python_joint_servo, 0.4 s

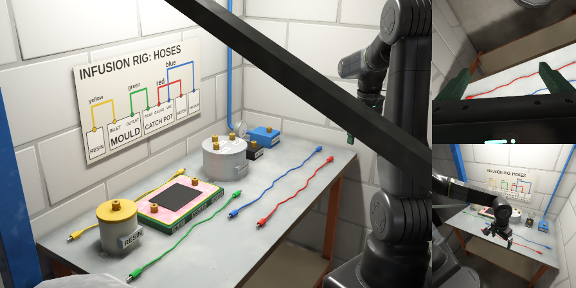R joints 34 24 88 0 68 -34, 390 -303 253, 0 0 -100, 0 100 0, 110. Torso joints 483. Base. Camera -340 823 782, 74 -54 -40, -60 -80 -1
arm.servo_j([0.596, 0.415, 1.536, 0.000, 1.190, -0.596])
arm.gripper.move(0.110)
torso.move(0.483)
base.move(0.000, 0.000, 0.000)

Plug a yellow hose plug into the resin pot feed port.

arm.servo_j([0.596, 0.415, 1.537, 0.000, 1.191, -0.596])
base.move(0.078, -0.074, 0.000)
